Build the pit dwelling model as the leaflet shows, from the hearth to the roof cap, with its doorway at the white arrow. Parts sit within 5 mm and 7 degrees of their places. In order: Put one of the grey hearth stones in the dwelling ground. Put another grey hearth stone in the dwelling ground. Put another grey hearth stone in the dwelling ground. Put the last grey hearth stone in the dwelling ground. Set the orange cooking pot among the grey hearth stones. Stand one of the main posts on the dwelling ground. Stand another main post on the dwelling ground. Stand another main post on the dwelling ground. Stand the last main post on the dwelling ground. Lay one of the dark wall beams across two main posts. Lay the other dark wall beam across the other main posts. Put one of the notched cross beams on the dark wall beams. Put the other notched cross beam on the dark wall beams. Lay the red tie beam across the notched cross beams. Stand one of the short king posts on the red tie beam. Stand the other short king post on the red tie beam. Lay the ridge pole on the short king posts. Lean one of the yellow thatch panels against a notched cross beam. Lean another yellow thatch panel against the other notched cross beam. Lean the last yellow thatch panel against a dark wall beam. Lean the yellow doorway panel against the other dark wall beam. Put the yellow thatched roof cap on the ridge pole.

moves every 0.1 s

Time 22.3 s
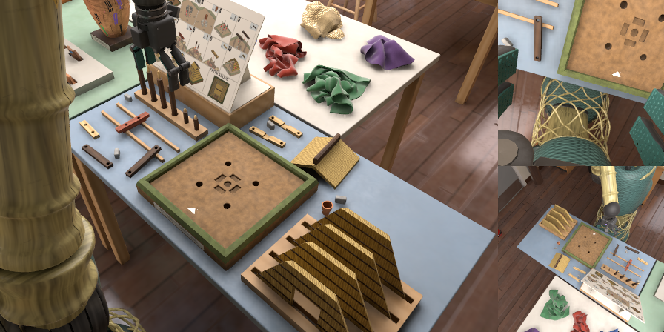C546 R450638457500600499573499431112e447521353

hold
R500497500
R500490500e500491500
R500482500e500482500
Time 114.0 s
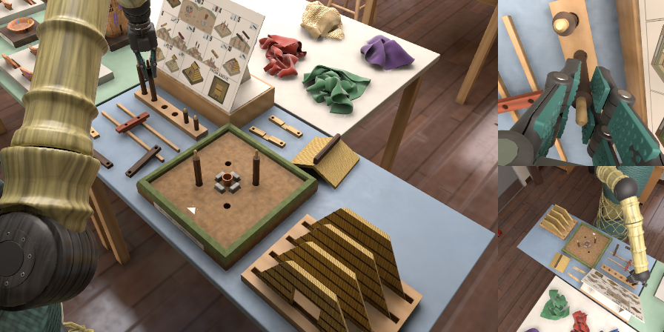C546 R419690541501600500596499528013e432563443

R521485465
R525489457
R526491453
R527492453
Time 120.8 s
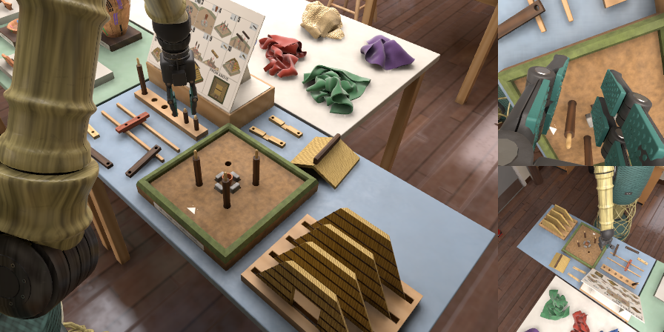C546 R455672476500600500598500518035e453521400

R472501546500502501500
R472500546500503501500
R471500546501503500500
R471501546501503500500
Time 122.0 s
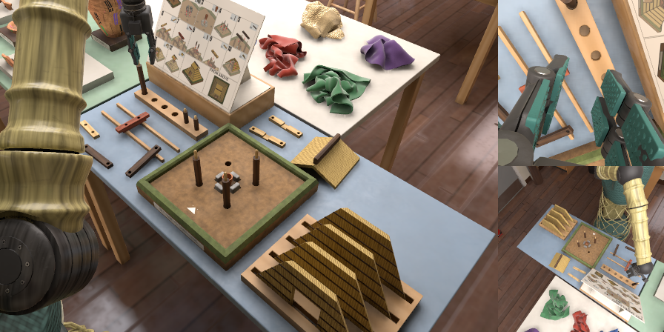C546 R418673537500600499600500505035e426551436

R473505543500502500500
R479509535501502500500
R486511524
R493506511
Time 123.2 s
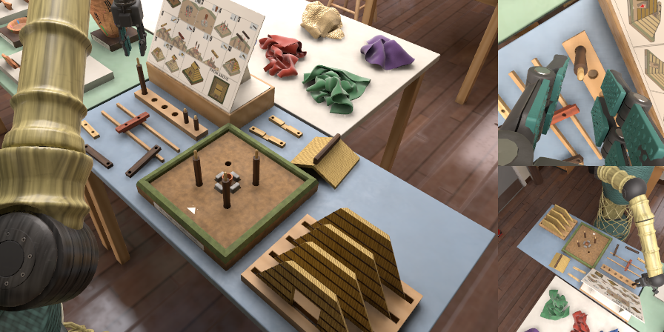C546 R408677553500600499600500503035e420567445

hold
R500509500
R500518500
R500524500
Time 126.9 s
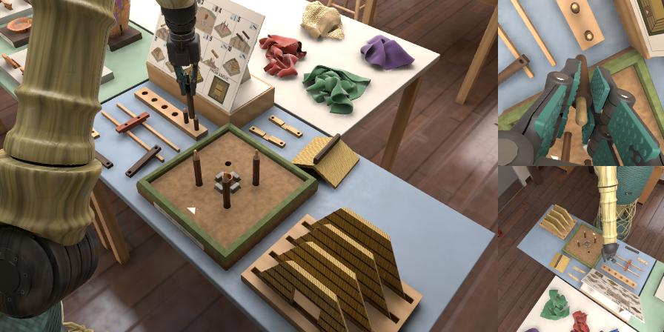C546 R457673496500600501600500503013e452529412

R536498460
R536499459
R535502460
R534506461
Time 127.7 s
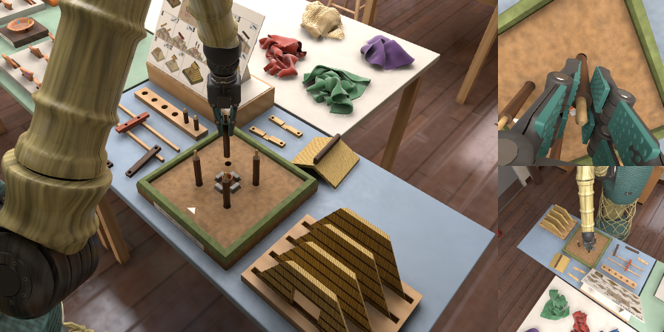C546 R485683465499600500600501503013e471525398

R502515497500500499500
hold
hold
hold
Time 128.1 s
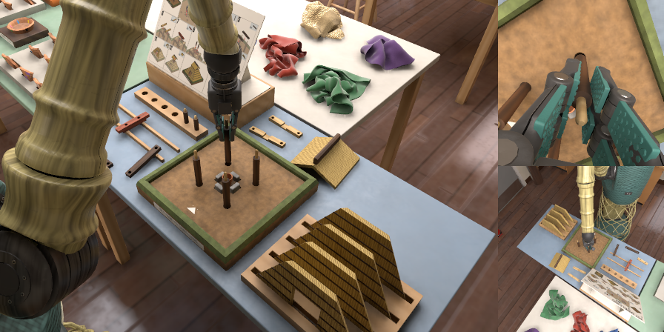C546 R485686464500600500600500503013e472527400

hold
R499502500
R499504500
R499505500
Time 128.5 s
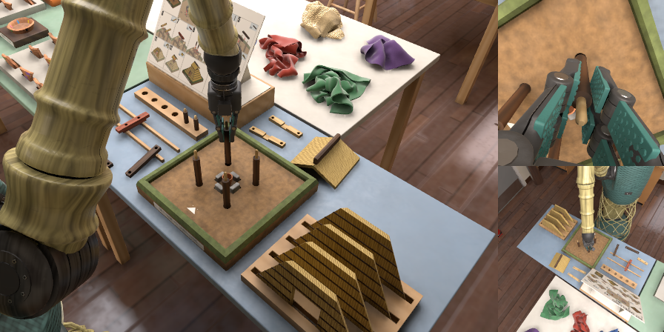C546 R485687464500600500600500503013e472528401

R500506500
R500506500
R500505500
R499505500
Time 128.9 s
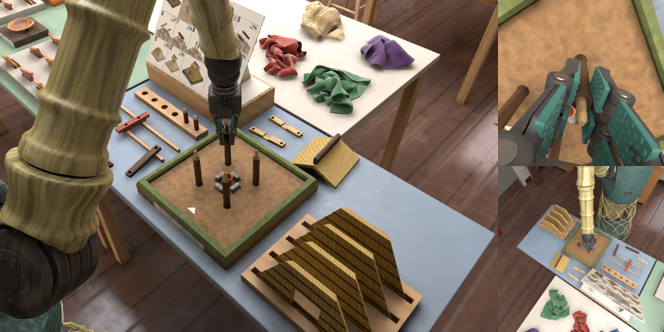C546 R485690464500600500600500503013e472529403

R500506500
R500505500
R500505500
R500506500
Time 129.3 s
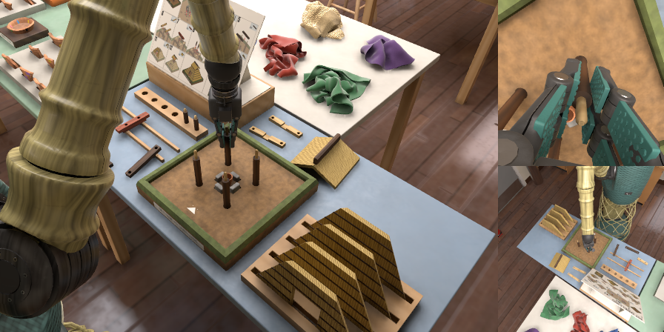C546 R485692464500600500600500503013e473530404

R499506500
R499505500
R500505500
R500504500
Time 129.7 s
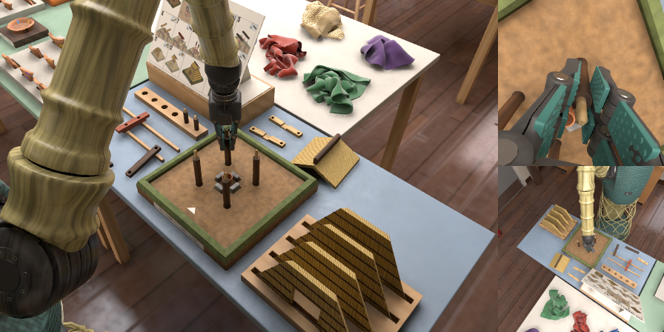C546 R485695465500600500600500503013e473532406

hold
hold
R500501499500500500514
hold
hold
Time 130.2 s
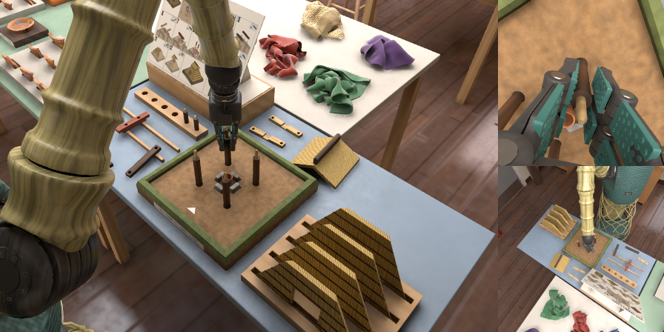C546 R485695464500600500600500503024e473532406

hold
R499499500
hold
hold
hold
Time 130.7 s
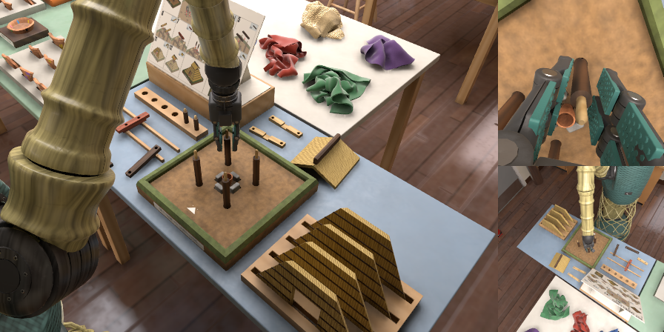C546 R485695464500600500600500503027e473532406

R500485500
R499469500
R495457500500498500500
R488457501500496500510
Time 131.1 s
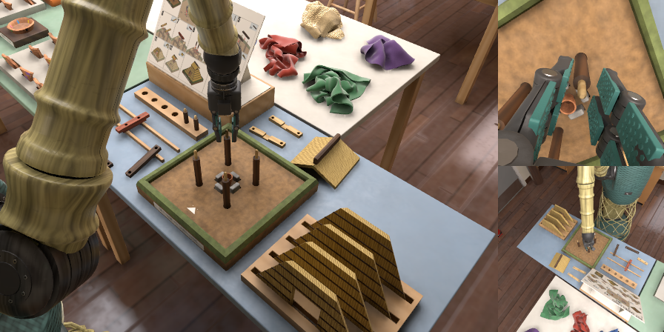C546 R484686464500600500600500503027e471526399

R473473504500493500500
R458493506499490500500
R451507507499488500500
R450512507500488500500
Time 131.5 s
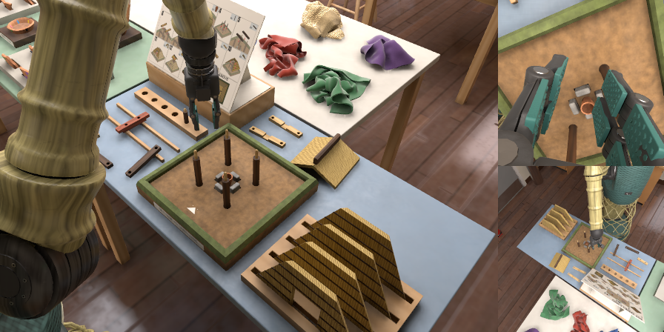C546 R468678467500600500598500517037e462522398

R451515506500489501500
R452516506500489501500
R451518506500488501500
R451518506500488500500
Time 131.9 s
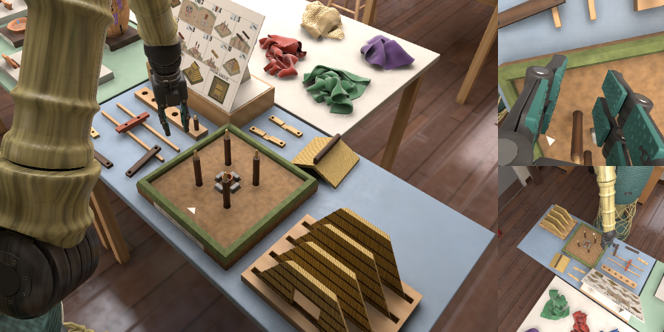C546 R447685469500600500594500534037e452525407

R452517506500489500500
R452516506500489501500
R452517506500489501500
R453517506500489501500
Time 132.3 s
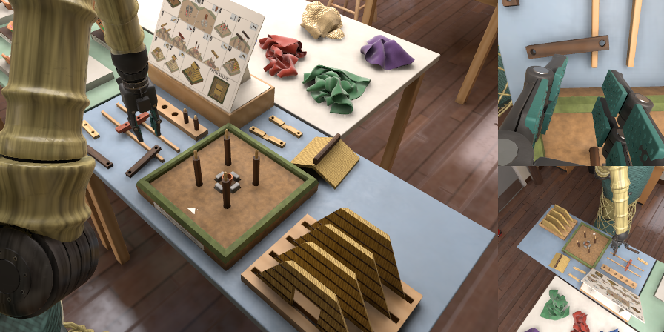C546 R427693472500600499587500550037e440530416

R452517506500489501500
R452517506500489500500
R452518506501488500500
R453518505501488501500
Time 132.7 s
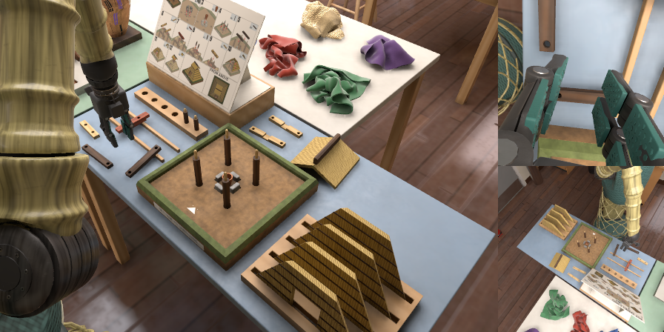C546 R406701475501600499577500564037e426536423

R455519506500489501500
R457520505500489501500
R467519505500491500500
R478516502500494500500
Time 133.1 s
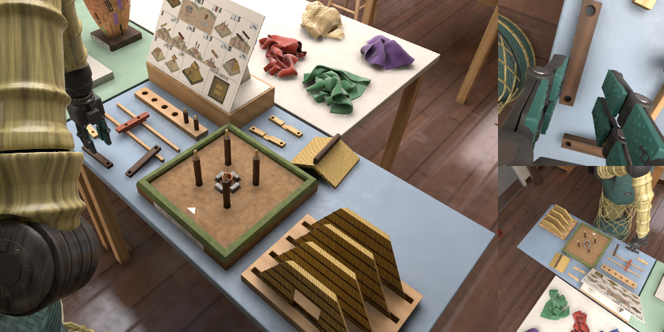C546 R388709477501600499566501575037e415544430

R490510501
R498503500501499501500
hold
R500499500
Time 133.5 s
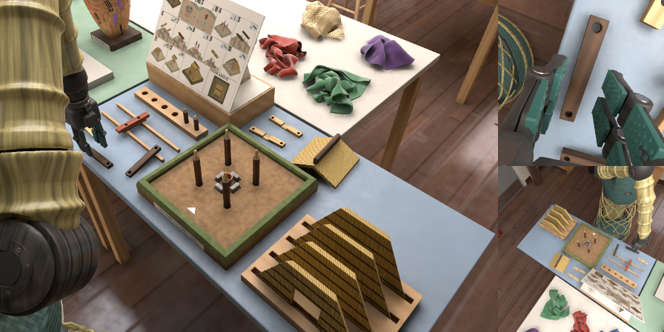C546 R385712478500600499564500577037e413546431

R500502500
R500510500
R501518500499501500500
R501519500
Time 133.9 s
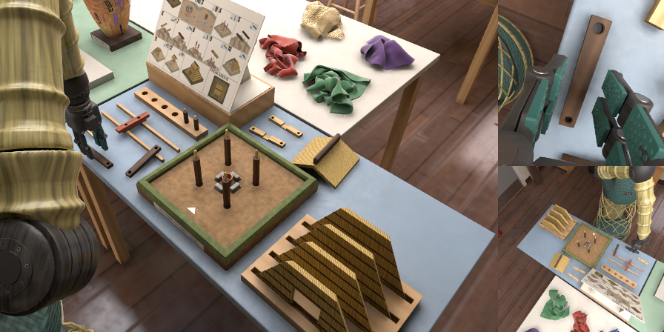C546 R385716478500600499564501577037e412550434

R500515500
R500509500
R500506499
hold
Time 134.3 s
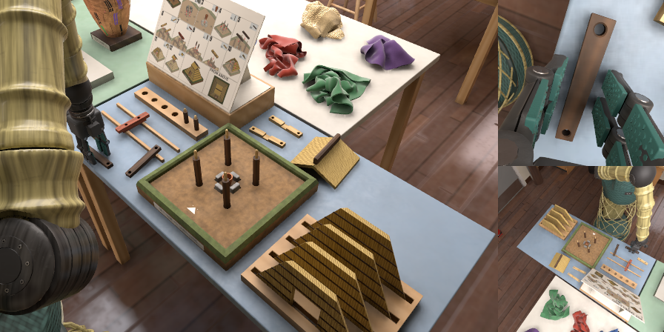C546 R385721478500600498564501577037e411553436

R500501500
R500500500500500500473
hold
hold
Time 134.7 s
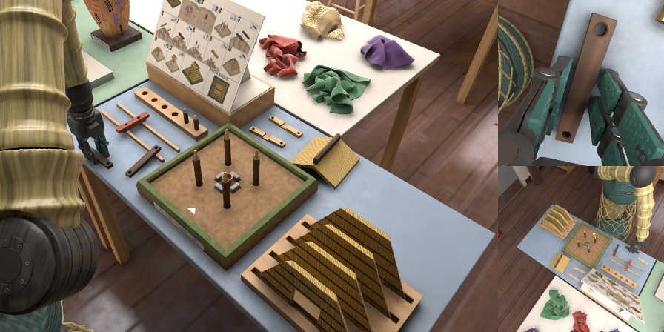C546 R385721478500600498564501577019e411553436

hold
hold
hold
R501487499
R505473497
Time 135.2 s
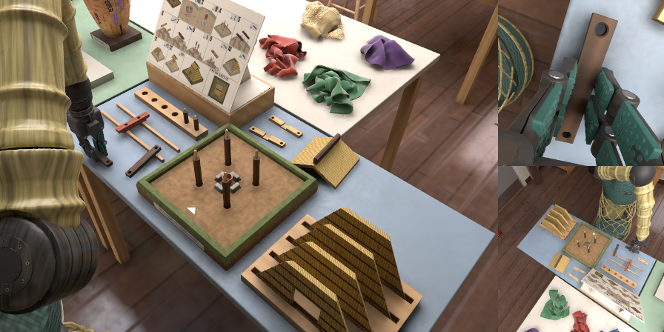C546 R386717478500600499564501577019e412552435

R515463492
R525460488500501500500e531467476
R534464485
R541469482
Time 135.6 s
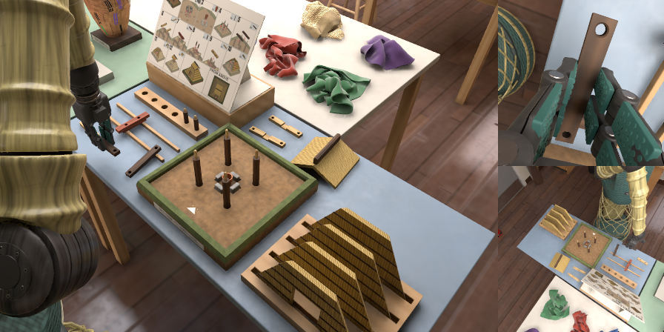C546 R398701472500600499565501576019e423538425

R543475480499501500500
R544479479
R546481478500501499500
R547482478500501499500
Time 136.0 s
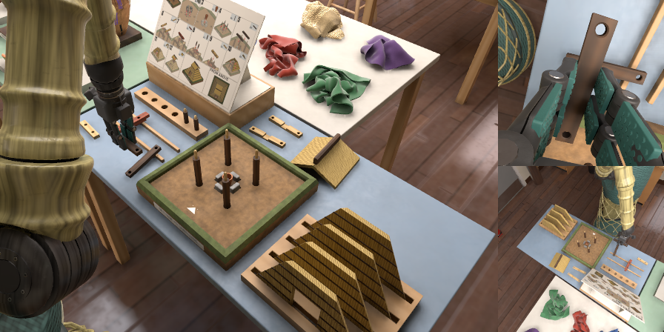C546 R417692463500600500566501575019e438528414

R546482479
R547482479499501500500
R547482479
R546482479500501499500
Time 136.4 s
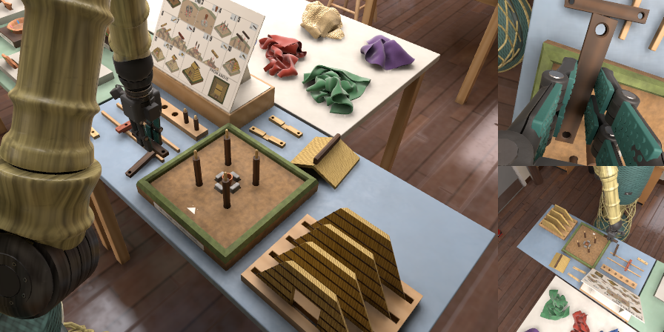C546 R437684453499600499567501574019e455522401

R546482478
R546482478499501499500
R547483479
R548485479500501499500
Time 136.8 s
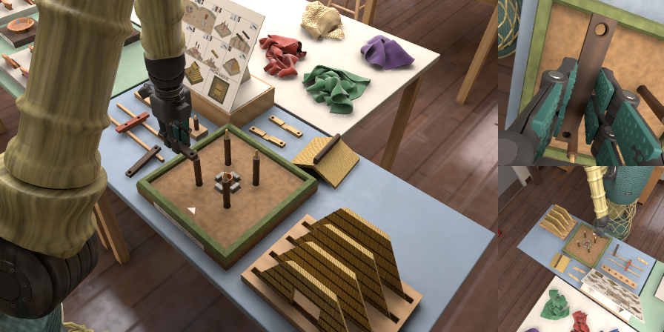C546 R458677444499600499568501574019e469517384

R547489479500501499500
R545493479
R535504485499501499500
R522513491
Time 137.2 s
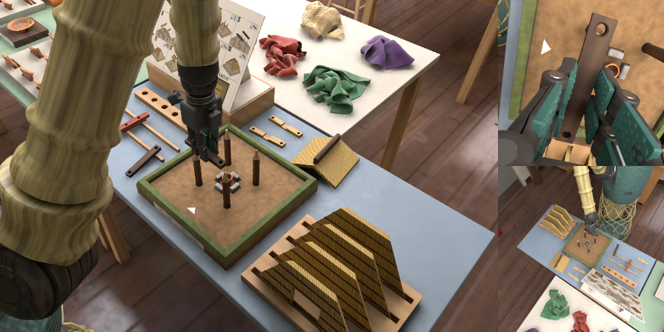C546 R474676436499600499569501573019e481516372

R510511497
hold
hold
hold
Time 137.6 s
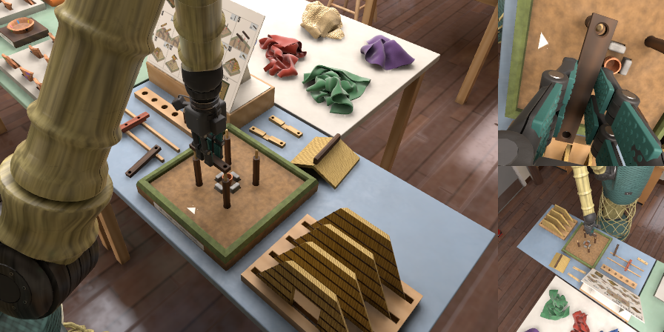C546 R476678435500600499569501573019e481517374

hold
R499500501
hold
hold
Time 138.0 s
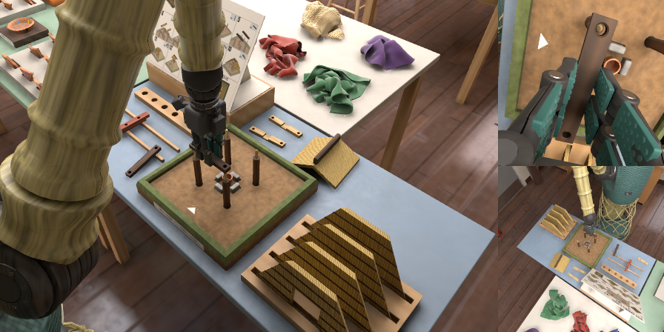C546 R476678435500600499569501573019e481517374

hold
hold
R500502500500500499500
R500504500
R499506500
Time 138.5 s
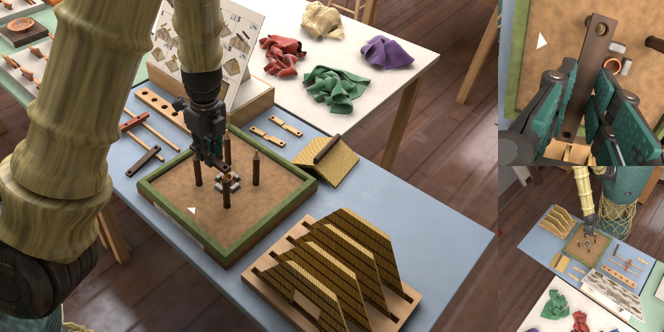C546 R476679435501600499569500573019e480517375

R500506500
R500506500
R500505500
R499505500
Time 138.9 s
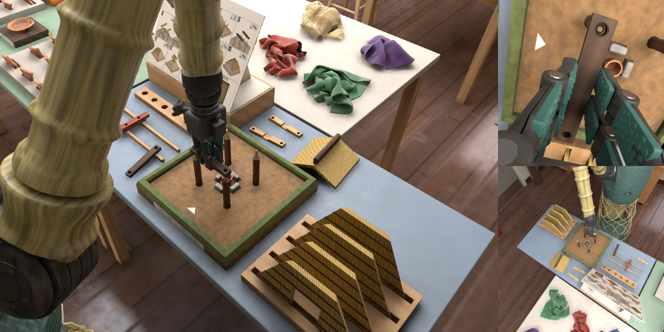C546 R476682435501600499569500573019e480519378

R499505500
R500505500
R500505500
R500506500
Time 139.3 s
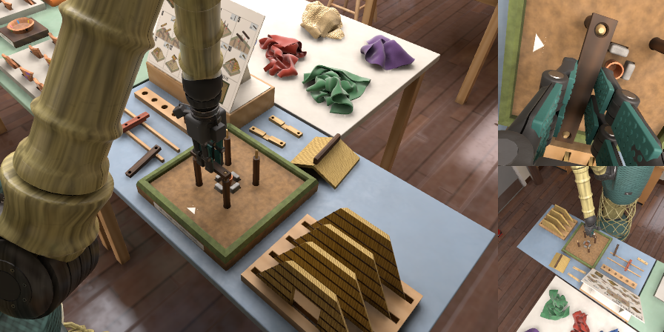C546 R476684435501600499569500573019e480520380

R500506500
R499505500
R499505500
R500505499
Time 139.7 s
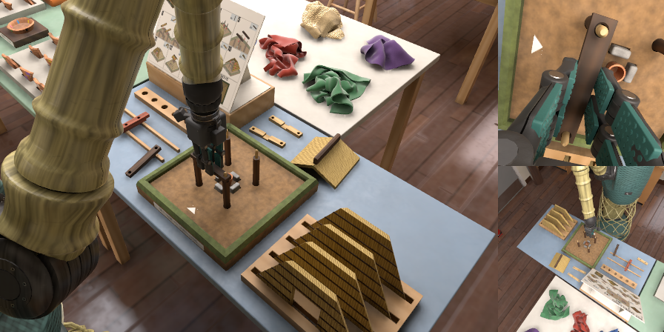C546 R476687435501600499569500573019e479521383

R500504499
hold
hold
hold
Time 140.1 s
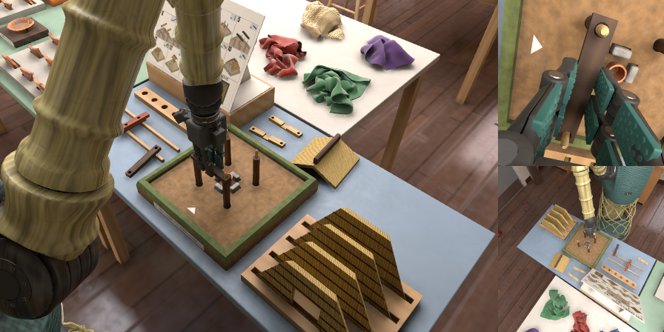C546 R476687435501600499569500573019e479521384

R500501500500500500514
R500501500500500500510
hold
hold
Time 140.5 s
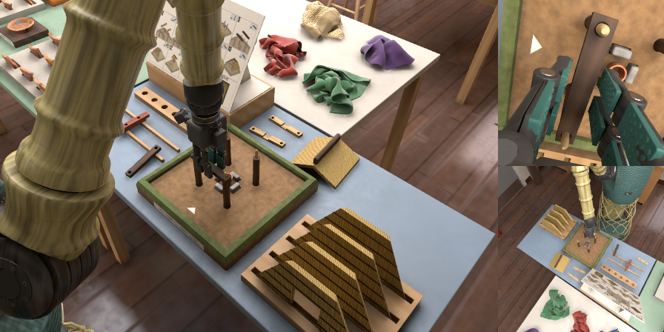C546 R476688435500600499569500573029e479521384

R499499500
hold
hold
R500485500
R500473500500501500500e504488471
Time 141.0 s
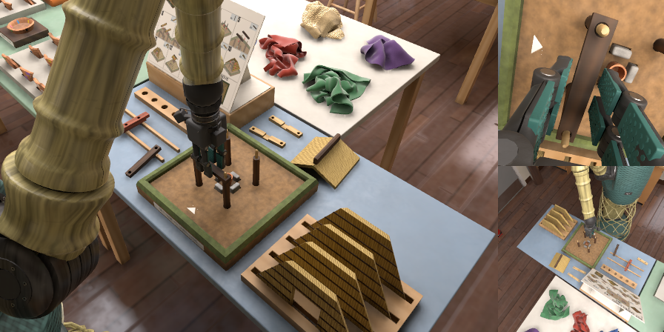C546 R476687435501600499569500573029e479520382

R499478499e510494475
Re517503487
Re522508492
Re523509491
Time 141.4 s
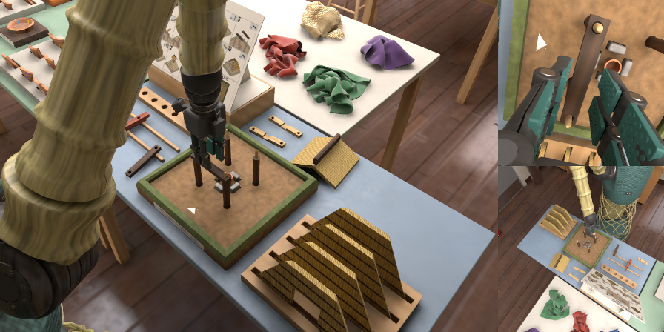C546 R476680435501600499569500572029e486520374

Re523510490
Re524510490
Re524511490
Re525513490
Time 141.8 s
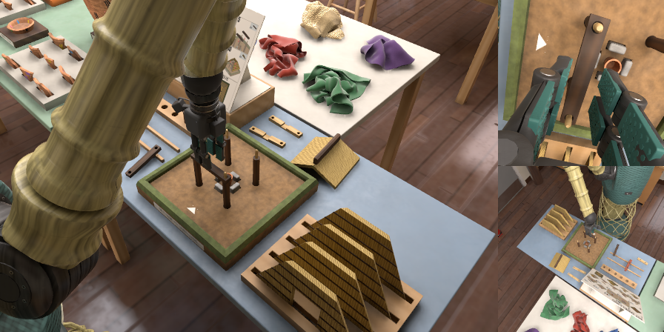C546 R476680435501600499569500572029e496524369

Re526515489
Re527516489
Re527517490
Re527519490
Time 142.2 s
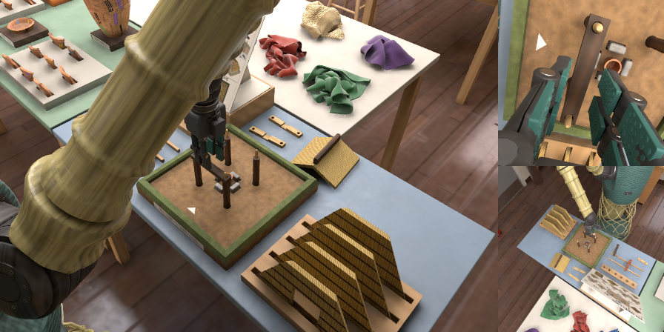C546 R476680435501600499569500572029e508531364

Re527520489
Re527522489
Re527523490
R499500500e527525490
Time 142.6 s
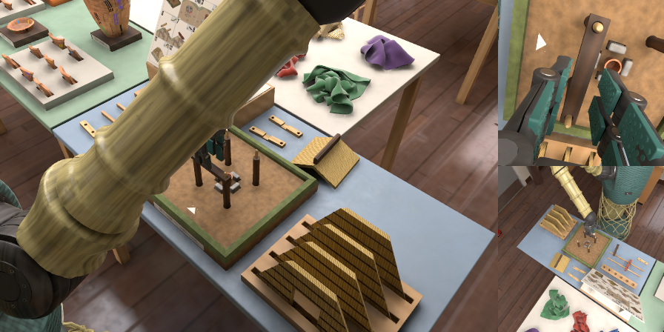C546 R476680435501600499569500572029e519540359

Re525526490
R499497500500502500508e521523490
R495484503500508500500e508506490
R489474506501515501500e494490492
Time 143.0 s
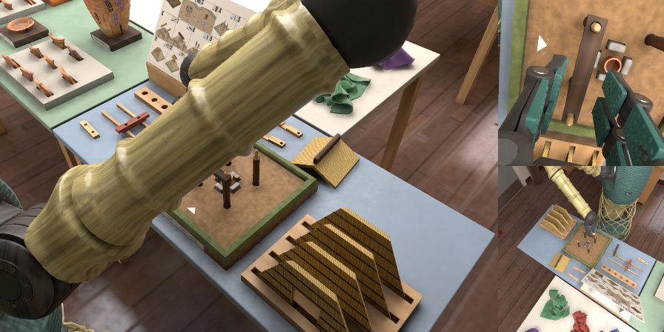C546 R475677436501600499573500568037e527548355

R480478511501517501500e484483505
R473488516501518501500e477481520
R471500519501518501500e474482532
R471507519502517501500e473485536
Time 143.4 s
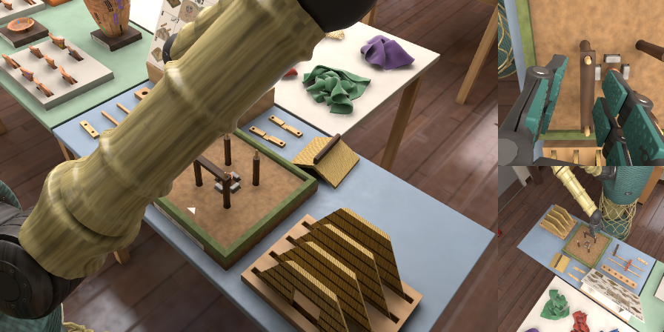C546 R467671441500600501587500549037e518540362

R471512517502518501500e470487538
R471514517502518501500e467489539
R471515517502517501500e465490539
R472517517502517501500e463491538
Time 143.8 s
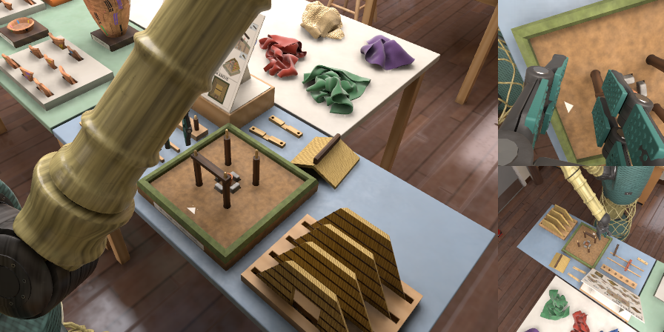C546 R454676449500600503597499525037e504534379

R473518517502518500500e460492539
R473517517502518500500
R472517517502518500500
R473517516502518500500
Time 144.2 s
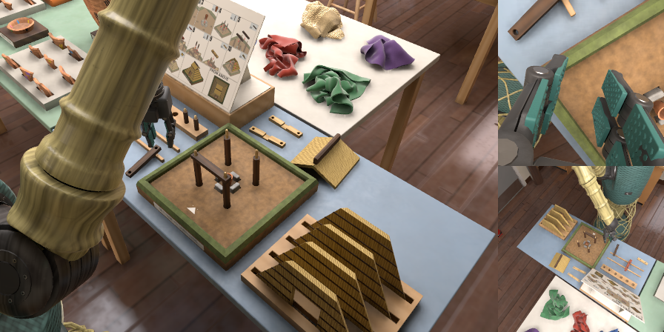C546 R441685457502600506600498494037e485531397

R473517516502517500500e451498532
R474518516503517500500e450501531
R475520515502518500500e448503530
R476521515502518500500e446505528
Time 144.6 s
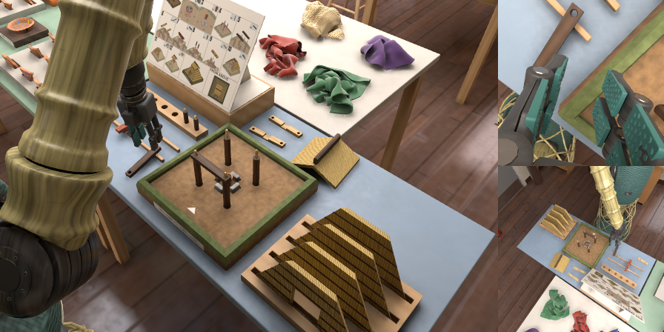C546 R430693464504600508595498468037e463531411

R476523514502517500500e445508528
R479524513502516499500e447511526
R485524509502515499500
R492521505502512499500
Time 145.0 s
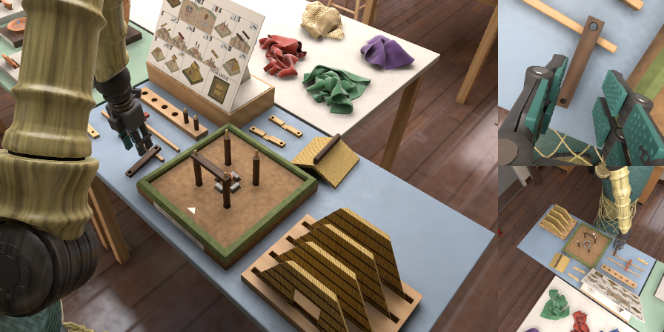C546 R421704470508599508584498446037e440536422

R497512502501507500500
hold
hold
hold
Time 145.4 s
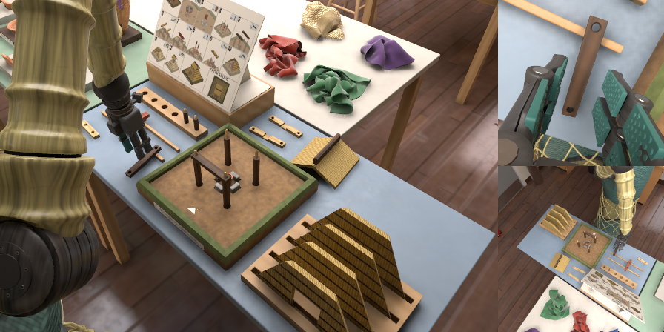C546 R421707470508599509580498440037e435538424

hold
R499500500
R500500499
hold
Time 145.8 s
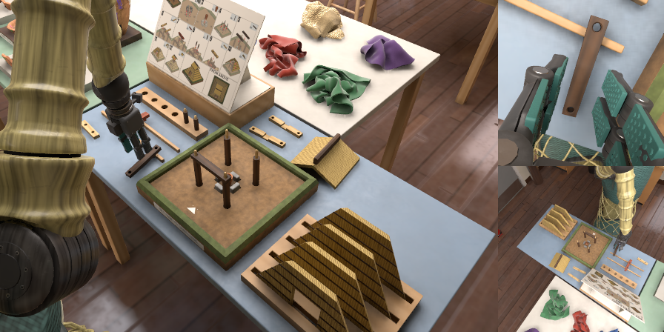C546 R421707470508599509580498440037e435538424

hold
R499501500
R501507500500500501500
R502515501
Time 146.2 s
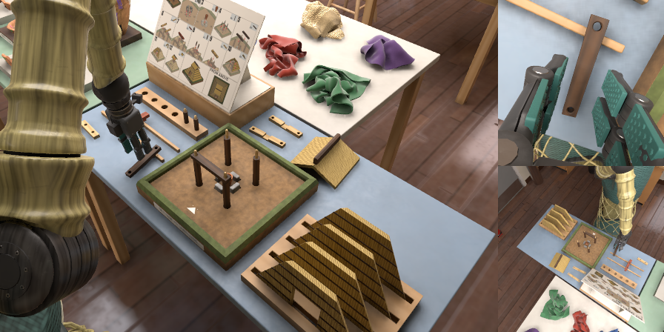C546 R421708470508599509580499440037e435539425

R502519501501499502500
R502519501
R501515501
R501511501
